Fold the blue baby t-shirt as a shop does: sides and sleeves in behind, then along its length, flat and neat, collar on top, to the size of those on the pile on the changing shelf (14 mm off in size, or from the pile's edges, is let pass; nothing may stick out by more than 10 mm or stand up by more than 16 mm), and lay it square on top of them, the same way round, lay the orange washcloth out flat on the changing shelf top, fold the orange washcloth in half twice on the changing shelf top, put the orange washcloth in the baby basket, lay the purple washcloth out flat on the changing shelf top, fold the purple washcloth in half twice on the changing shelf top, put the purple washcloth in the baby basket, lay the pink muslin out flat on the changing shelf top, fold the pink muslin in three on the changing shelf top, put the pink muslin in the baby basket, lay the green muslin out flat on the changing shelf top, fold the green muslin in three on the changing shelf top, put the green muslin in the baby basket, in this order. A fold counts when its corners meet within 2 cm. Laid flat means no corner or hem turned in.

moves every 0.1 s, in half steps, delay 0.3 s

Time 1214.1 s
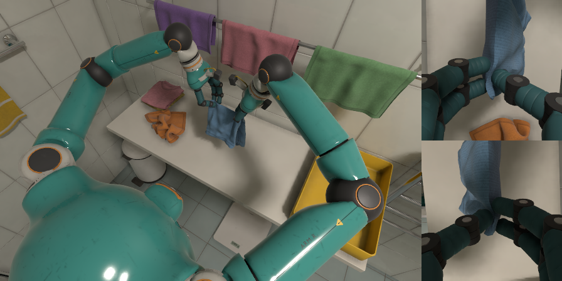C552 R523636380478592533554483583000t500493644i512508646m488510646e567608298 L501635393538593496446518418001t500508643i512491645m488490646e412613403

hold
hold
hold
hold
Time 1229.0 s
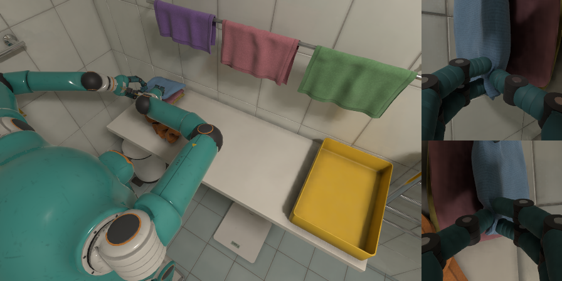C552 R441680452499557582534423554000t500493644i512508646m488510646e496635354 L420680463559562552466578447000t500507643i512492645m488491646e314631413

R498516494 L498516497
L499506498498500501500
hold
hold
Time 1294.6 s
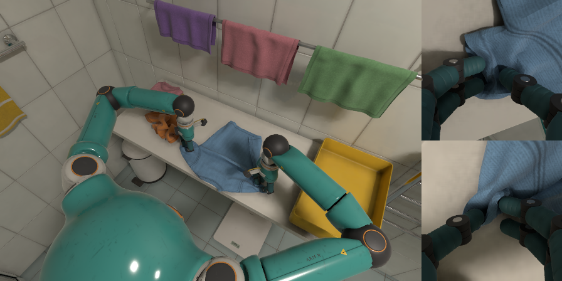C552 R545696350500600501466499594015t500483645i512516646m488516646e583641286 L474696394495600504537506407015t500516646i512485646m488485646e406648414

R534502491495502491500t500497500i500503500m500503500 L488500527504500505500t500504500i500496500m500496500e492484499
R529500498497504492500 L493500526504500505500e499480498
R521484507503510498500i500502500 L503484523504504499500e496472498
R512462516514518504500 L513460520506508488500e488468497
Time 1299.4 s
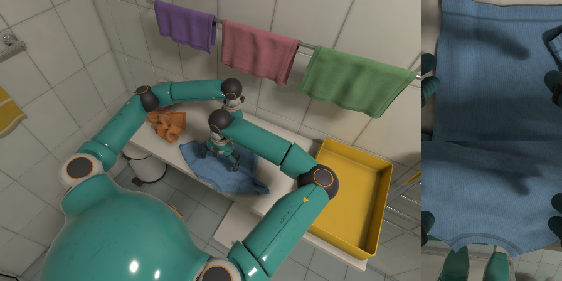C552 R506688369501600504591501458111t500435646i512563647m488563647e563635321 L520690409505600508582500442101t500560645i512442646m488442646e442644407

R500522500 L500518500
R500524500 L500520500
R500526500 L500520500
R500524500 L500518500
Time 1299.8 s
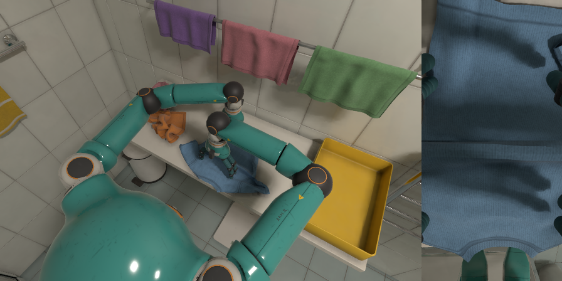C552 R505693369500600500585500447120t500431646i512568647m488568647e562637322 L520694408504600507585500447104t500561645i512441647m488440646e443646407

R500514500 L500512500
R500506500
Ri500499500
Lm500501501
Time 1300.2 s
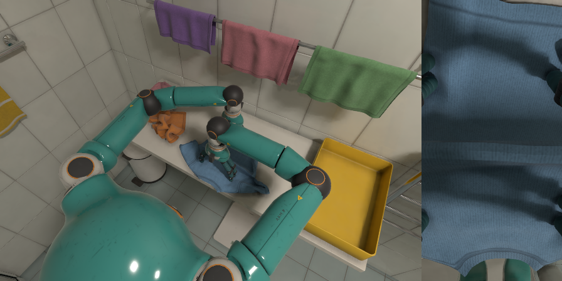C552 R505698369500600500585500447120t500431646i512568647m488568647e562640322 L520697408504600507585500447104t500561645i512441647m488440646e443648407

Rm500499500
L501504504
L505506509
L507506512
L507506512
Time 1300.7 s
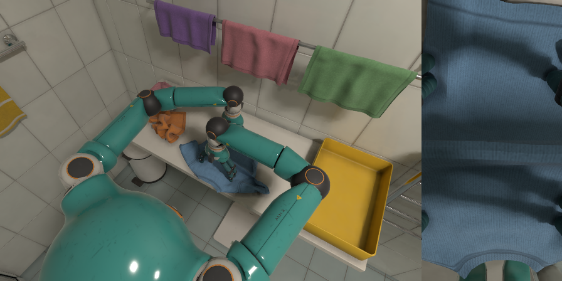C552 R505698369501600500585500447120t500431646i512568646m488568646e562640322 L520698408504600507585500447104t500561645i512441647m488439646e443648407

Rm500499501 L507504512m500502501
L507504515
L507506515m500503501
Rm500498501 L507506512
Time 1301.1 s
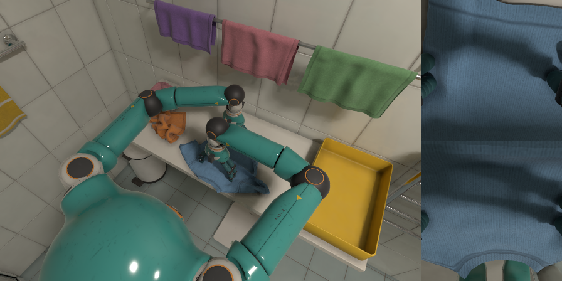C552 R505698369501600500585500447120t500431646i512568646m488568646e562640322 L521698410504600507585501447105t500561645i512440647m488439646e445648406

Ri500498501 L507506512t500499501
L508506514m500504501
Rm500498500 L508506514
L508506514t500499500
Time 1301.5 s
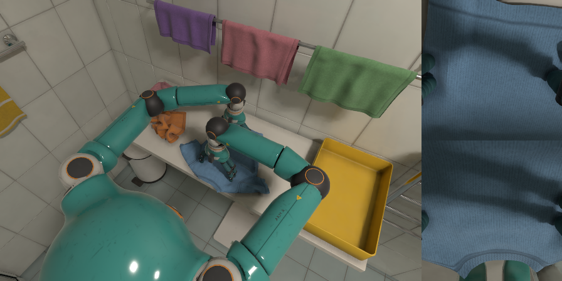C552 R505698369501600500585500447120t500431646i512568646m488568647e562640322 L523698412504600507585501447105t500562645i512440647m488439647e446647405

R504506505 L507506512
R505506509 L507506512
R506506511i500498500 L506506513m500504500
R507504512 L506506513
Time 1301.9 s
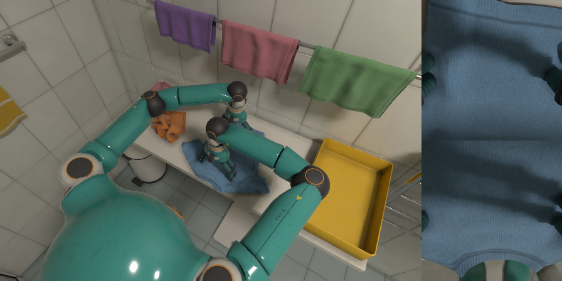C552 R505698369501600500585499447120t500431646i512568647m488568646e562640322 L524697415504600507585500447104t500561646i512440647m488439647e448647404

R507504512 L507506512
R507504512m500499501 L507506512
R507504509 L507506512m500502501
R507506509 L507506512
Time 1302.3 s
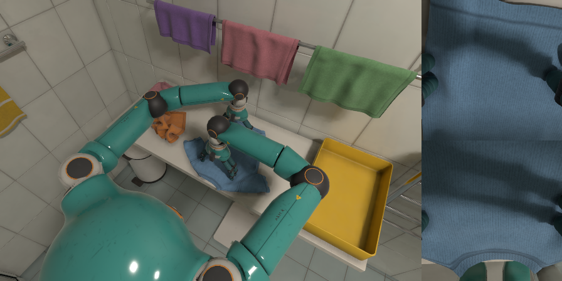C552 R506698371501600500585499447120t500431646i512568646m488568646e562640323 L525697417504600507585500447103t500561646i512440647m488441646e449647403

R507506512i500499501 L507506512m500501501
R506500513t500504500i500494500m500495500 L504502512503500498500t500496500i500504500m500506501
R498478514504500502500t500512500i500488500m500488500 L496482514510502490500t500489500i500511500m500507500
R490452516508500501500i500488500m500488500 L486458511516506482500t500489500i500512500m500512500
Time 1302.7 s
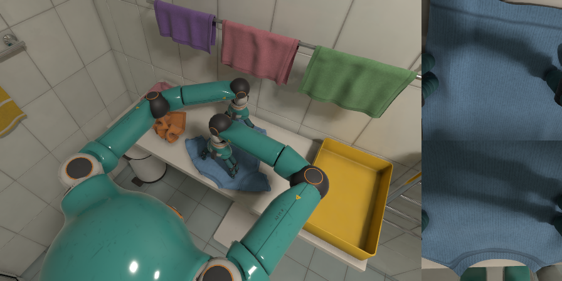C552 R507698373500600500585500447120t500431646i512567646m488568647e561640323 L527697419504600507585500447103t500561646i512440647m488441646e451647402

R484436515512500498500t500508500i500488500m500489500 L479444509520506477500t500491500i500512500m500511500
R483436514512500498500t500505500i500487500m500488500 L479444506520506477500i500512500m500512500
R489462509t500504500i500488500m500488500e494470499 L487466506513504487500t500496500i500505500m500510500
R497488505t500506500i500495500m500495500e497486500 L497490502505502496500t500495500i500505500m500505500
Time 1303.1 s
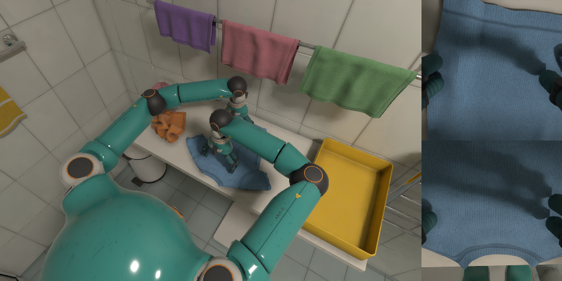C552 R507693376500600502585501447100t500441646i512557646m488558647e561637324 L526693421511599514584499446086t500552646i512449647m488448647e445645406

Rt500508500i500497500m500495500 Lt500492500i500504500m500504500
Rt500509500 Lt500501500i500503500
Rt500501500i500495500m500495500 Lt500495499i500508499m500508499
Rt500500499i500499500m500499500 Lt500498500i500501500m500501500
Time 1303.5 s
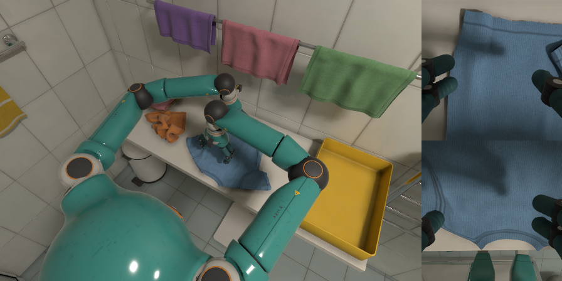C552 R504685378501600508585503447080t500448646i512545646m488546647e559632324 L524686422522595523582495443068t500545646i512459647m488460647e436642409

Rt500502500 Lt500492500i500504500m500504500
R500500497t500504500i500497500m500497500 Lt500498500i500497500m500497500
R498500494i500501500m500501500 L498500497i500498500 B502500500
R493500491m500501500 L493500491m500497500 B506500500
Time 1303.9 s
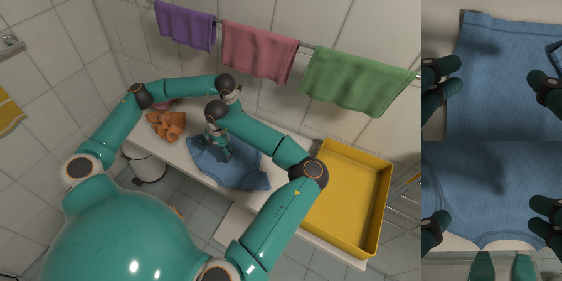C552 R504685378501600508585503447073t500452645i512542646m488542647e559632324 L523686422522595523582495443059t500541645i512464646m488465646e436642409

R490500487 L489502486 B509500500
R488502484 L489502483 B511500500
R487502480 L487502480 B513500500
R484500477 L484500477 B514500500
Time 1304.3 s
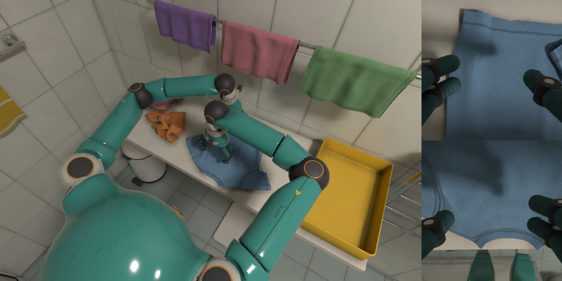C552 R504684377501600508585503447069t500456646i512542646m488542647e560632325 L523685422522595523582495443059t500539645i512463646m488463646e436642410

R485500478 L485502478 B514500500
R487500480 L488500482 B512500500
R489500483 L489500483 B510500500
R492498486 L492498486 B507500500
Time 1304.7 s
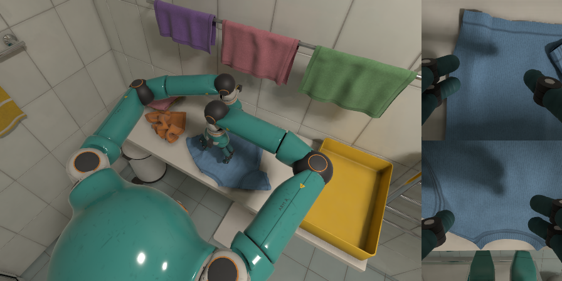C552 R504685378501600508585503447070t500456646i512543646m488543647e563631329 L523686422522595523582495443060t500539645i512463646m488462646e437643415

R494500492 L494500492 B504500500
R498500497
hold
hold
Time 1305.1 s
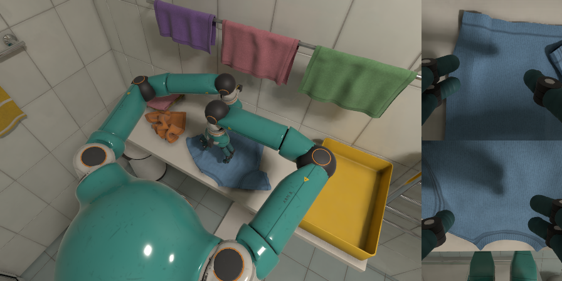C552 R504684378501600508585504447070t500456646i512543646m488543647e566631333 L524686423522595523582495443060t500539645i512463646m488462646e437643420

hold
hold
R478496517501512502500t500505500i500495500m500495500 L503500508501502502500t500499500i500501500m500501500
R456492535501526502500t500509500 L507500515504506502500t500495500i500504500m500504500
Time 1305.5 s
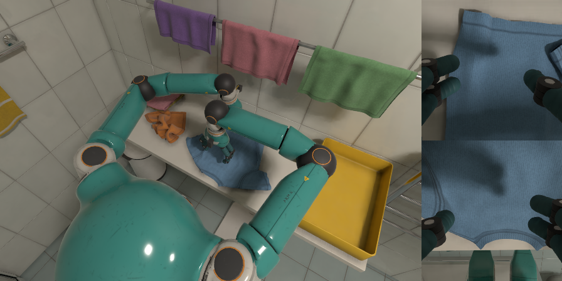C552 R504684378501600508585503447070t500456646i512543646m488543647e566631333 L523686422522595523582495443060t500539645i512463646m488462646e437643420

R450494543503532500500t500505500i500495500m500495500 L505502519505508503500i500505500m500505500
R452496543503532500500t500507500i500492500m500492500 L504502517505508503500t500495500i500505500m500505500
R455498543503530500500i500489500m500490500 L502502516505508503500t500495500i500505500m500505500
R460500542503530500500t500505500i500489500 L498502514504506505500t500495500i500505500m500505500
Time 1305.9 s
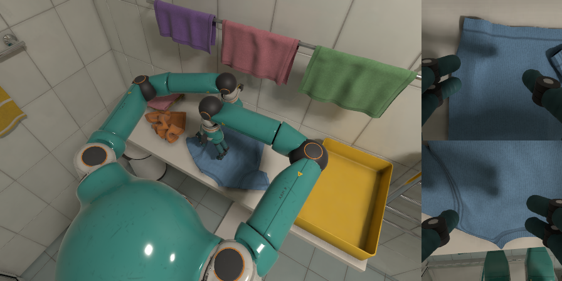C552 R498683383501600508578504437060t500462646i512539646m488539647e561630336 L524686424521595524580497440055t500536645i512465646m488464647e438642420

R461504544502528503500t500505500i500495500m500495500 L497506515502506506500t500495500i500505500m500505500
R464510544502524503500t500506500i500495500m500495500 L496510514502506509500t500495500i500505500m500505500
R467518545501524502500t500506500i500495500m500495500 L494516515502504509500t500495500i500505500m500505500
R471526546501524502500t500506500m500495500 L490518516502504509500t500495500i500505500m500505500
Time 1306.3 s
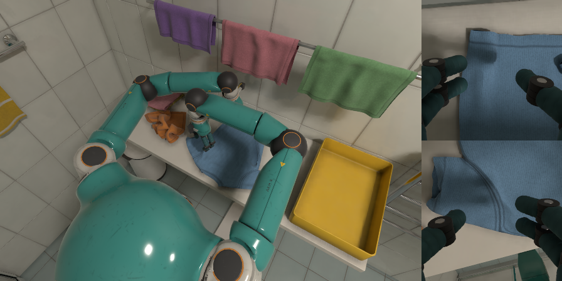C552 R489683392503599510561506421045t500467646i512528647m488530647e550629344 L524686428519595526577501436043t500531646i512470646m488470647e439642420

R473532547502522503500t500506500i500495500m500495500 L487524516502504509500t500495500i500505500m500505500
R477534544502520503500t500503499i500498500m500498499 L487524516502504509500t500496500i500504500m500505500
R488522527501514502500t500507498i500495499m500494499 L492516509501504507500t500496499m500503499
R497508510t500503500i500499500m500498500 Lt500499500i500502500m500502500
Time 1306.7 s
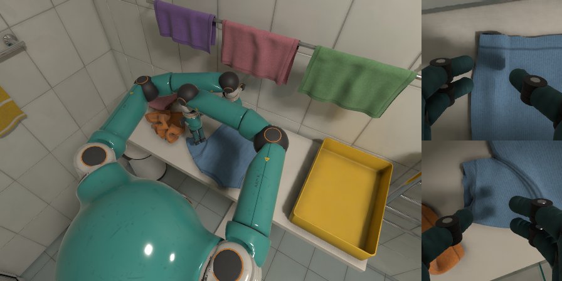C552 R483688402503599510546507412032t500475646i512523646m488524647e540631349 L523690431514595526574507434031t500524645i512476646m488476647e440643419

Rt500506498i500496499m500495499 Lt500496499i500503499m500503499
Rt500498501i500501501m500500501 Lt500501500i500499500m500499500
Lt500501500i500500501m500500501
hold
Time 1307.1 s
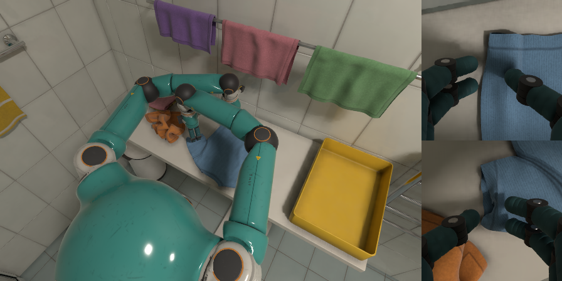C552 R480691407503599511539509408021t500481645i512520646m488520646e534634351 L521693433511596526573511432023t500520645i512480646m488480646e440644419

R500504500m500501500 L500504500
R500512500 L500510500
R500518500 L500514500
R500520500 L500516500
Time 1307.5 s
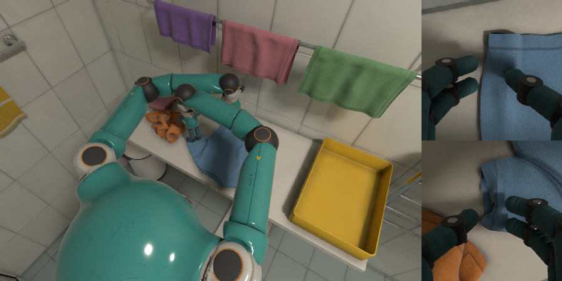C552 R480692407503599511539509408025t500479646i512520647m488520647e534634351 L521693433511596526573510432024t500521645i512480647m488480647e440644419

R499520498 L500516500
R499520498 L500516500
R500514500 L500512500
R500508500
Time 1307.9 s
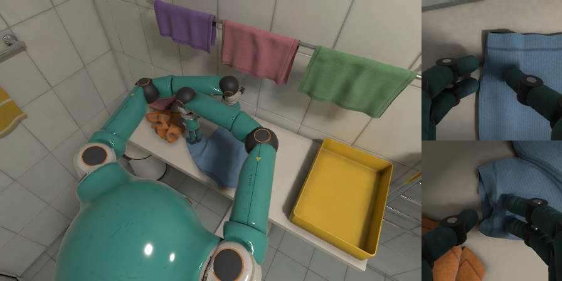C552 R480696407503599511539509408025t500479646i512521647m488520647e534636351 L521696433511596526573510432024t500521645i512480647m488480647e440645419

Lt500501501
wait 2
Rt500502500i500498500m500499501 Lt500500501i500502499m500502499
Rt500504499i500497499m500498500 L498506501t500498500i500504499m500504499
Rt500501500i500499500m500499501 Lt500494498i500507498m500507498
R500504503 Lt500493498i500507498m500507498
Rt500501500i500498500m500499500 Lt500494498i500506498m500506498
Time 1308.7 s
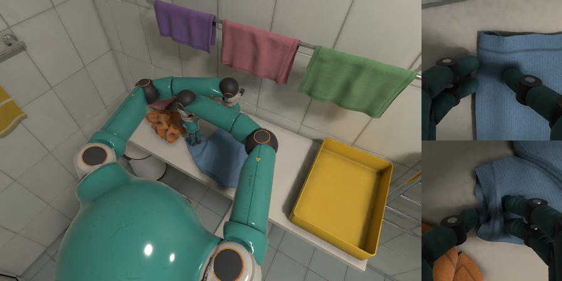C552 R480697407503599511539509408023t500480646i512519647m488519646e534637351 L521697433511596526573510432022t500520645i512481647m488481647e440646419

Rt500503499i500497499m500498500 Lt500494499i500505499m500505499
Rt500502500i500498500 Lt500495499i500505499m500505499
Rt500502500i500498500 Lt500495498i500505499m500505499
Rm500499501 L500500500t500497500i500503500
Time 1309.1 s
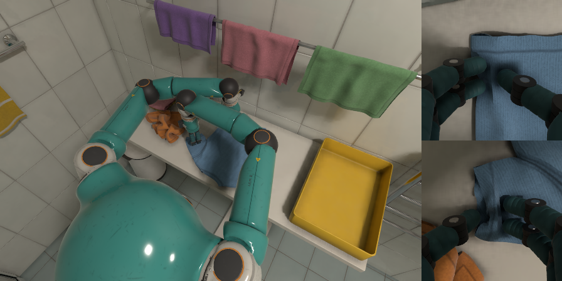C552 R480697407503599511539509408019t500481645i512518647m488517646e534637352 L521698433511596526573510432007t500512643i512488645m488488645e440646419

Rt500503499i500498499m500498500 Lt500500501i500500501m500500501
Rt500502500i500498500m500499500 Lt500501501
Ri500499500 Lt500501501
Rt500505498i500496499m500497499 Lt500502501i500499501m500499501
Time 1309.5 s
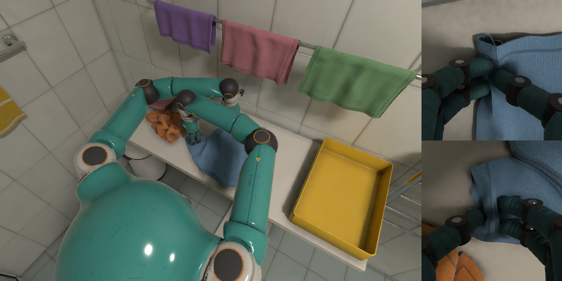C552 R480697407503599511539509408015t500483645i512516646m488515646e534637352 L521698433511596526573510432000t500508642i512492644m488492644e440646419

Rt500510496i500492497m500493498 Lt500503501
Rt500511496i500491497m500492498 Lt500502501
hold
Rt500505499i500495499m500495499 Lt500499500i500501499m500501500
Lt500496499i500504499m500503499
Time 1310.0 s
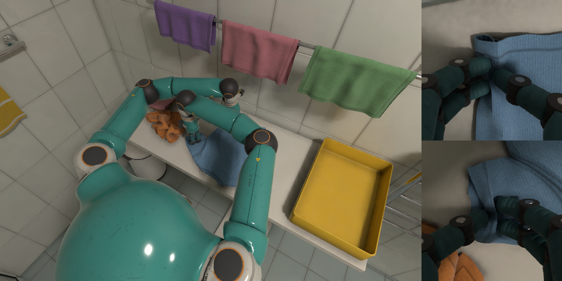C552 R480698407503599511539509408001t500492642i512510644m488510644e534638351 L521697433511596526573510432002t500510643i512491646m488492645e440646419

Rt500505498i500495499m500495498 Lt500498500i500502500m500502500
Rt500506498m500494498 Li500502500
Ri500495498 Lt500498500m500502500
Ri500495498m500494498 Lt500496499i500504499m500504499
Rt500506497i500494498m500493498 Lt500495498i500505498m500505498
Lt500493497i500506498m500506498
Lt500492497i500506498m500507498
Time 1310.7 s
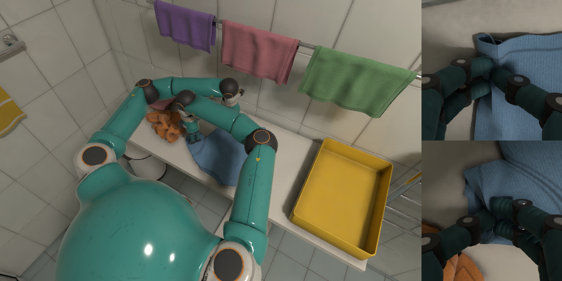C552 R480698407503599511539509408000t500495643i512507645m488508645e534638351 L521697433511596526573510432000t500509644i512493646m488492645e440646419

Rt500507497i500494498 Lt500491496i500507497m500508497
hold
Rm500493497
hold
R500498500i500494497
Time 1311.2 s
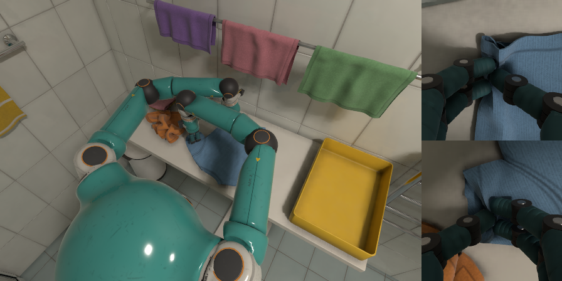C552 R480698407503599511539509408000t500494643i512506645m488507645e534638351 L521697433511596526573511432000t500507644i512495645m488493645e440646419

R505484496502496503500 L503490498503500498500
R509466493504492505500 L506476495506498498500
R514462489505488506500 L509470493508498501500t500494497i500504498m500506498
R516470485507484505500 L511478491509498505500t500498499i500499501m500504499
R520478484507482505500 L513484490511498507500t500499500i500498502m500503500
R523482481507480505500 L514488489510498510500i500498501m500503499
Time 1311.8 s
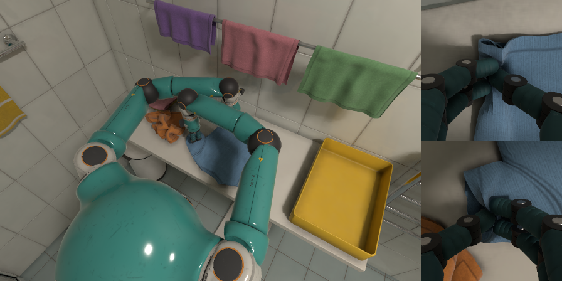C552 R481693406500599513542511410000t500494643i512506645m488507645e539635350 L522694432511595529573512433000t500506643i512499643m488494645e441644419

R528484478508476504500 L516490488510498510500t500498499
R534484475510472503500 L517494486510498510500t500497499i500501500m500503499
R537486473511470501500 L519496485509496508500
R540490470511470501500 L519498485509496508500
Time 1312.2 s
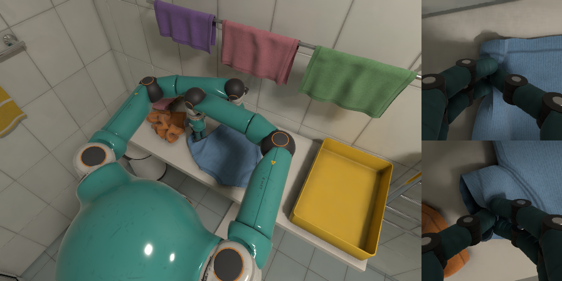C552 R485689403495598517552517416000t500494643i512506645m488507645e546634347 L524691431507593536573520435000t500507644i512497645m488494646e445642417

R540496470510468503500 L519500485509496508500m500504499
R539500472508468501500 L519502485507496509500
R537506473510470500500 L517506486506496508500t500497499
R537508473510470500500 L517506486506496508500
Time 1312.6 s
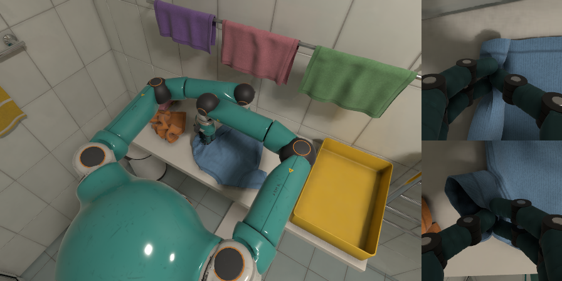C552 R494686396489597524570524433000t500494643i512506645m488507645e561635337 L528690427499590543573530439000t500507644i512497645m488494646e455640413

R536510474510472500500e545510457 L517508486505496506500
R536512474507476499500e539510459 L517508486504498505500t500496499
R534516475507478499500e536512459 L516510488502498503500m500504498
R529516479507480499500 L515508490504498502500
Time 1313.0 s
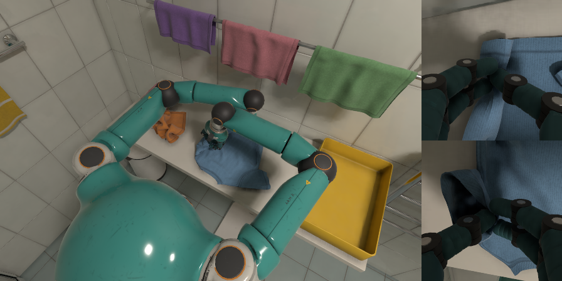C552 R501687390483595527584528453000t500494643i512506645m488507645e571638328 L532691424492588547573537443000t500507644i512497645m488494647e463641408

R518512488504486499500 L508508494m500505498
R506504495 L502504499500500500500i500502499
L500500500
L500500500i500502500
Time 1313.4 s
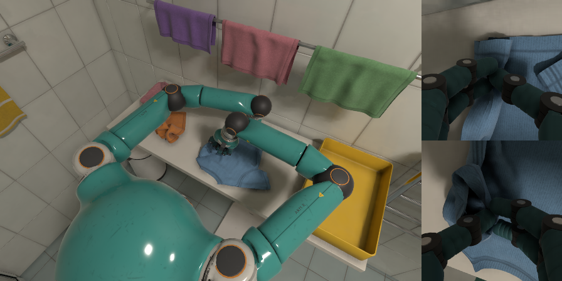C552 R508690385479593529590530468000t500494643i512506645m488507645e578640321 L535693422489586549573541445000t500506645i512497645m488493647e467641405

hold
hold
R505502493504492499500 L502502499t500496498m500506498
R512504486507484499500
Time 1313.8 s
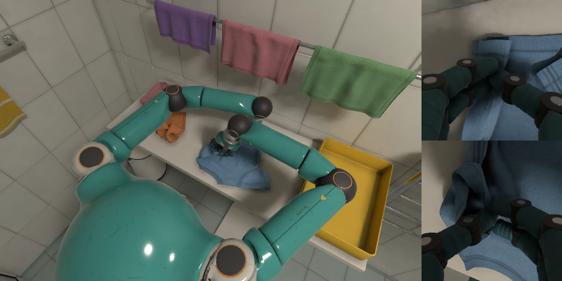C552 R508690385479593529591530470000t500494643i512506645m488507645e578640321 L535693422489587549573540445000t500506645i512497646m488493647e467641405

R515504480509482498500 L503502498
R512504483508482497500 L504502499
R507504489504488499500
hold
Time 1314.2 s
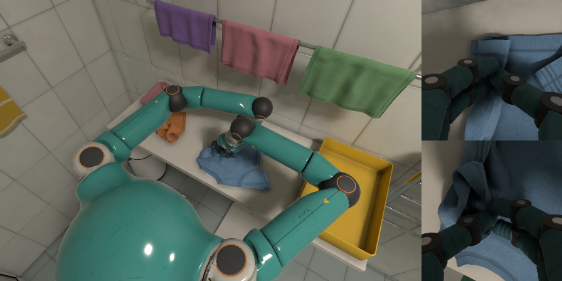C552 R510691382477592531593530479000t500495643i512506645m488507645e580641317 L535693421489587549573540445000t500506645i512498646m488494647e467642405

L500500500
hold
hold
hold
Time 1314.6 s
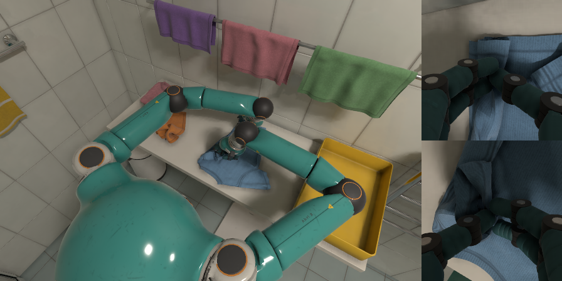C552 R511691381476592531594530485000t500495643i512506645m488507645e582642314 L536694421489587549573540445000t500507645i512498646m488494647e467642404

hold
R498500501495500494500i500494498 L500500500498500497500m500505498
R498500501490500487500t500501499i500499499m500498499 L498502501495500494500t500499499i500498500m500502499
R497500502488500484500t500493502i500505501m500504501 L498502501495500491500t500506501i500490501m500495500
R498502501486498486500t500491502i500508501m500507501 L497502500495500491500t500505501i500492501m500496500
R498504501486498486500t500487502i500512501m500511501 L500500500495500491500t500513501i500487501m500488500
R500504500489498486500t500494501i500506501m500506501 L500500500494500492500t500504500i500496500m500496500
